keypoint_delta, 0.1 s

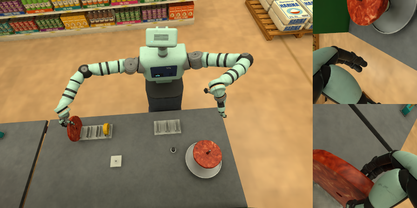R -695 1073 488, 26 97 1, -96 26 -6, 39, tips 12 13 104, 20 65 105, 5 65 105. L 352 913 495, 52 80 30, 2 -36 93, 75, tips 13 4 104, 20 -83 106, 5 -83 105. Base. Camera 2051, -6 86 51, 100 6 0

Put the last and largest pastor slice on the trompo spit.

R500500500491502500509497501t500505500i500495500m500495500 L500500500t500501500m500500500
